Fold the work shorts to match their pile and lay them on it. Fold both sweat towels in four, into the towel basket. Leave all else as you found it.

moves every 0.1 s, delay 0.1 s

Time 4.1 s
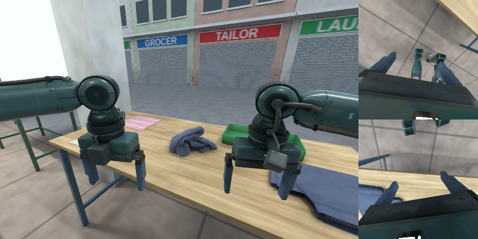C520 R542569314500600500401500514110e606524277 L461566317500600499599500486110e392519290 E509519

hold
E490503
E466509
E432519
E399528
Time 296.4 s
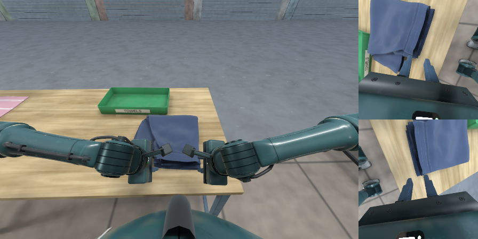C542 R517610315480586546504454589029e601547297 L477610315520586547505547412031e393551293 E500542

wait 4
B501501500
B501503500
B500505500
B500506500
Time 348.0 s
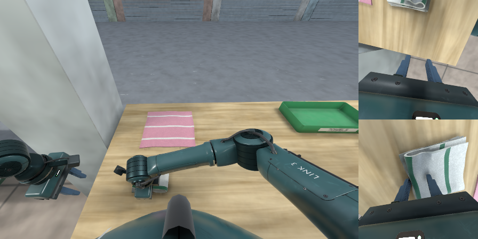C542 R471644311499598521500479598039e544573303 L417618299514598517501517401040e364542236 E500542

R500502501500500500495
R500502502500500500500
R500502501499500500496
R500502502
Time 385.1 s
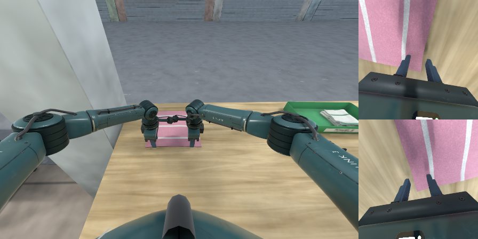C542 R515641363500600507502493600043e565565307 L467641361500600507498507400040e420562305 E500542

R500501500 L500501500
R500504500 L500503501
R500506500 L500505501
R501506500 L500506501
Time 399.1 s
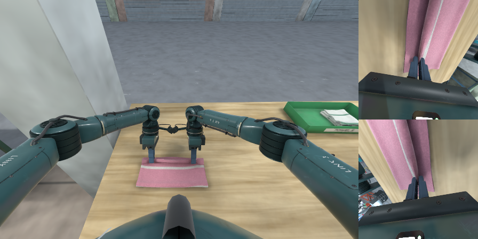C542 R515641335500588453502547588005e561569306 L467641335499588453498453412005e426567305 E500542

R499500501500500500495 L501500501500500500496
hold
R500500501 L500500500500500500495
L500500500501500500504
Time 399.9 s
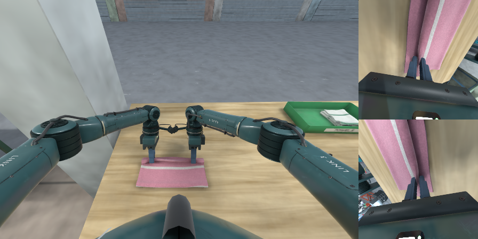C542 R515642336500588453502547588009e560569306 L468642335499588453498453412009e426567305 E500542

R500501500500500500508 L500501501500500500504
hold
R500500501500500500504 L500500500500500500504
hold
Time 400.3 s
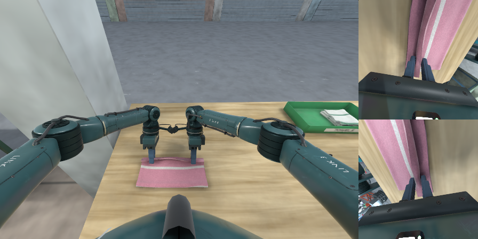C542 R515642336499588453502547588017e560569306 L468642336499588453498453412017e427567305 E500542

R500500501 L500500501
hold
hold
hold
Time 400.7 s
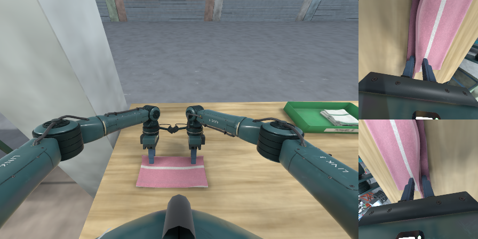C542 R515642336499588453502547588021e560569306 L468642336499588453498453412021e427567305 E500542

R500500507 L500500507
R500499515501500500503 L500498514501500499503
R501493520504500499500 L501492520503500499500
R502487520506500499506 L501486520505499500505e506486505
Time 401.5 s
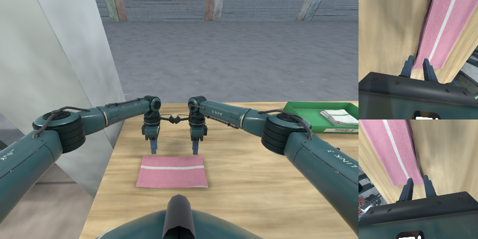C542 R518635345499593464502536593027e562564308 L470635345500593463504463407026e429562307 E500542

R521490488506500502500 L518493493506484504500
R522491487506500502504 L519494493505484505500
R522492486505501502500 L519494492505484505500
R522492486505501502500 L520494492505484505504
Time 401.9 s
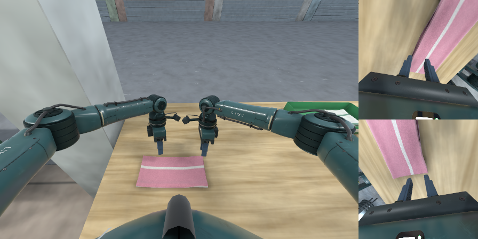C542 R527631340496596474501526597031e580562305 L478632343500596471528472408031e426560307 E500542

R522492486506500502500 L519494492505484504500e501492502
R522492487506500502500 L519495492505484504500e503493502
R522492486506500501500 L519495492505484505500
R522492487506501501504 L519494492505484505504
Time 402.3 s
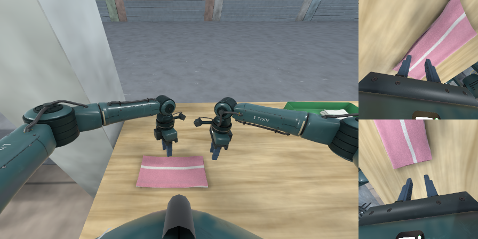C542 R536627334494598483502517598031e595559299 L486630339500598479550482415035e427558308 E500542

R522492486505500502500 L519495492505484505500
R521493486505500502504 L519497492505484504500
R521494485505500502500 L521499492505483504500
R520495484506501501500 L521501491505483503500
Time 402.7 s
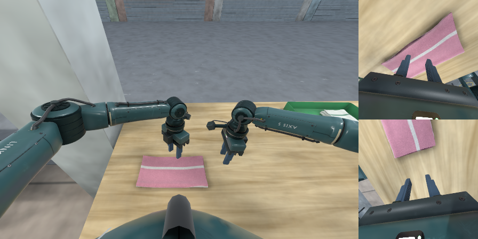C542 R545624328491599492502509600037e607557290 L494628336497599486570492429039e431557309 E500542

R520496483505501501500 L522504490504483502500
R520497483505500501504 L522505490504483502504
R520497483505500501500 L522505491504484503500e517500500
R519497483505500501500 L522505491504484503500e519500500
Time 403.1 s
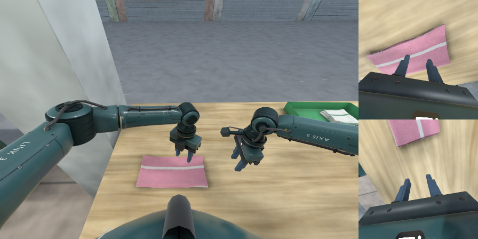C542 R554622321490599500502500600041e618554279 L503629332495600491585499448043e437558309 E500542

R519497482505500501500 L522505491505483502500e521502500
R519497483505500502504 L522506490505483502500
R519497483505501502500 L521506490504483502500
R519497483505501501500 L521506490504484502503
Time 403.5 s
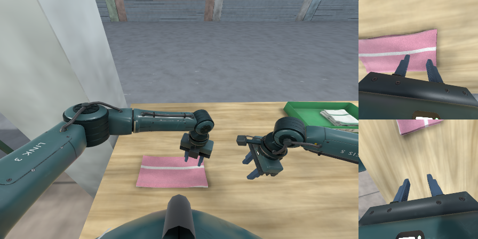C542 R562621314488599508502492600045e626551266 L512632328493600497595506470043e446558309 E500542

R519498482506500501500 L520509491504484502500
R517498482505500501505 L519513492503485502500
R512499485504500500500 L514515494502488502500
R507500490503500500500 L509514497501492501500
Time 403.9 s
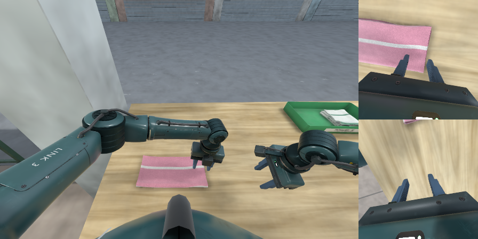C542 R570619307487598516503484599050e631547252 L521636325490599499599510493046e455561307 E500542

R503500494 L504509499
R501500498
hold
hold
hold
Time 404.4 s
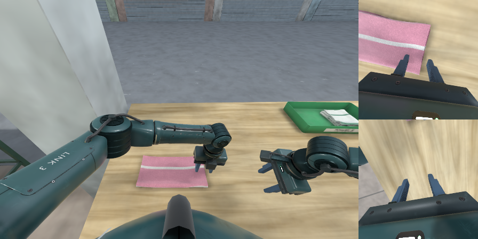C542 R571620304487598518503483598050e632546247 L522639324489599499599511498046e459564306 E500542

L500502501501500500500
L499504502
L499505502
L498505502
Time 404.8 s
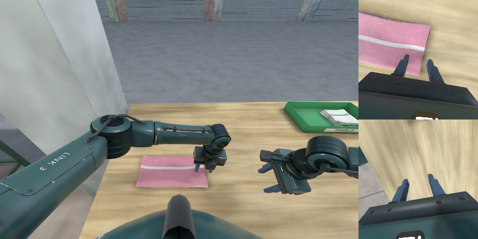C542 R571620304487598518503483598050e632546247 L522640324489599500599511498046e459564306 E500542

L499506502
L499506502
L499505502
L499505502
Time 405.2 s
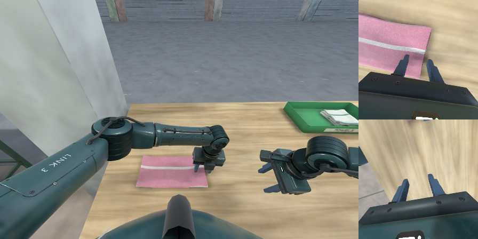C542 R571620304487598518503483598050e632546247 L522642325489599500599511498046e459565305 E500542

L500505501
L501506500501500500500
L500506500
L500506500
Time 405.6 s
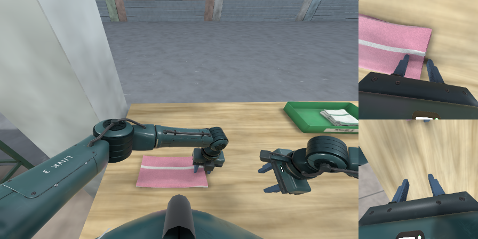C542 R571620304487598518503483598050e632546247 L522645326489599501599511498046e460566305 E500542

L500505500
L500500500
hold
hold
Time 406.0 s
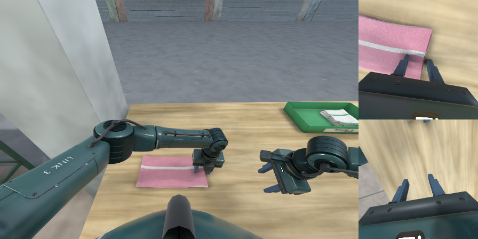C542 R571620304487598518503483598050e632546247 L522645326489599501599511498046e460567304 E500542

hold
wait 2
L499501500499500500495
L499502499499500500492
L498502499
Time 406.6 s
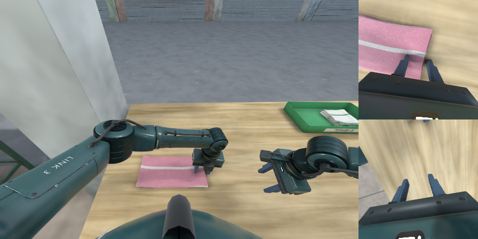C542 R571620304487598518503483598050e632546247 L521645326488599500599512498041e460567304 E500542

L499502500500500500495
L499502500
L499502500500500499496
hold
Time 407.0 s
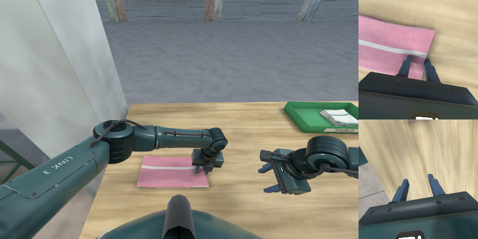C542 R571620304487598518503483598050e632546247 L521645326488599500599512498031e460567304 E500542

L499502500499500499496
L498502500
L498502500500500500496
L498502500
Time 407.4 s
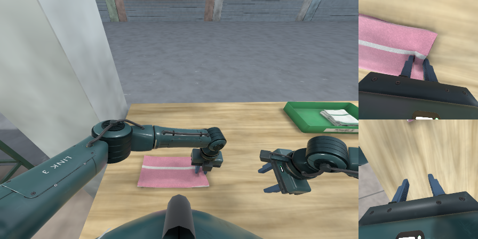C542 R571620304487598518503483598050e632546247 L520645326489599500599511498023e459567305 E500542

L499503500500500500496
L498503500
L498503500500500499495
hold
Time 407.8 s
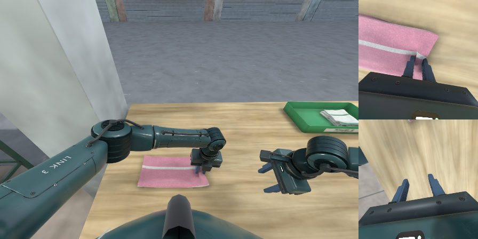C542 R571620304487598518503483598050e632546247 L519645326488599500599512498016e458567305 E500542

L499503500500500499495
L499503500500500500500
L499503500500500500496
hold
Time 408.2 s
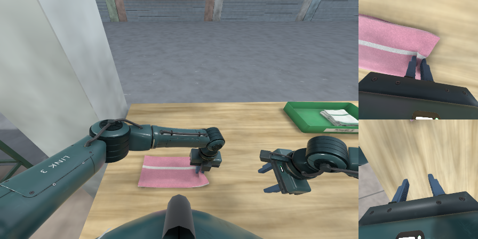C542 R571620304487598518503483598050e632546247 L519645326488599500599512498010e458567305 E500542

L499503500500500500497
hold
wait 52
L498499500500500499500
L496494500
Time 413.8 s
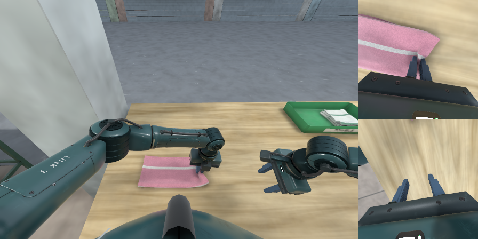C542 R571620304487598518503483598050e632546247 L519645326488599500599512498008e457567305 E500542

L492488500499500497500
L490484500499500496500
L488483500500500495500
L487483500500500494500
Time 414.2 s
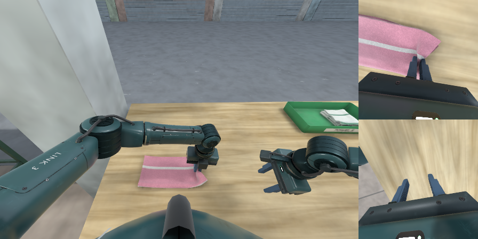C542 R571620304487598518503483598050e632546247 L516641326492600499600508498008e451565307 E500542

L486484500500500494500
L486484500500500494500
L486484500499500494500e473490502
L485485500499500494500
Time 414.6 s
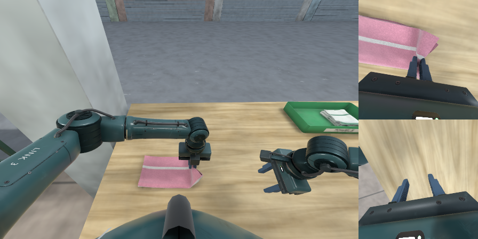C542 R571619304487598518503483598050e632546247 L510634325501600500600499498008e439562308 E500542

L484486500500500494500
L483487500500500494500
L483487500499500494500
L483488500499500494500
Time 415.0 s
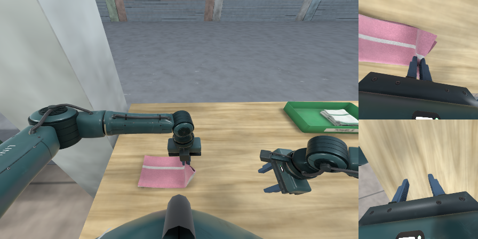C542 R571619304487598518503483598050e632546247 L504627325510600500600490498008e427559308 E500542

L483488500500500494500
L483488500500500494500
L483490500499500494500
L482493500499500494500
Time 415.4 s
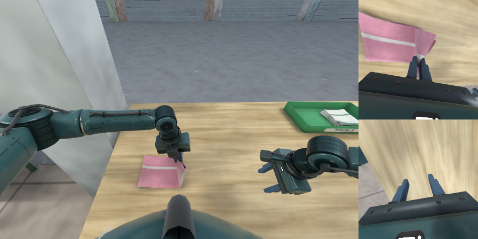C542 R571619304487598518503483598050e632546247 L496622325519598500598481498008e415558305 E500542

L483498500500500493500
L483502500500500493500
L483508500500500494500
L483511500500500494500
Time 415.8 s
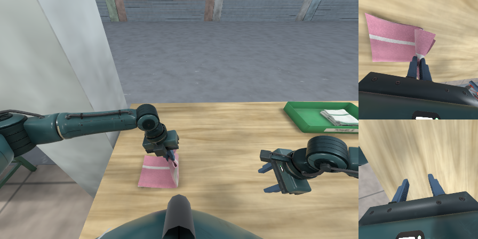C542 R571619304487598518503483598050e632546247 L489621325528596499596472498008e404559300 E500542

L483512500499500494500
L483512500499500493500
L482513500500500494500
L483514499500500494500e483503485
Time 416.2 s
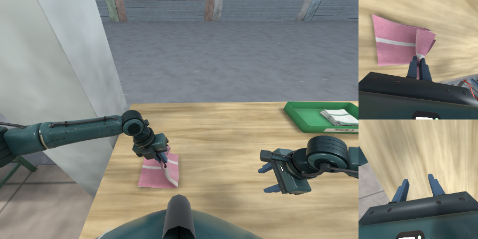C542 R571619304487598518503483598050e632546247 L482625325537593499593463498008e396562293 E500542

L484514500500500495500
L484515500500500497500
L484515500500500498500
L485516500500500497500
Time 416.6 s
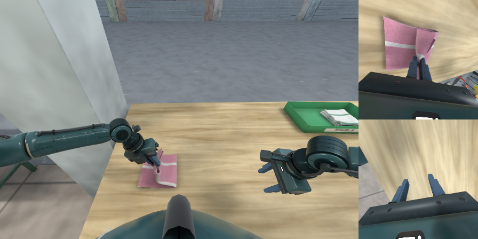C542 R571619304487598518503483598050e632546247 L475631325543590499590457498008e390563287 E500542

L485516501500500497500
L485515500500500498500
L487512500500500498500
L491510500
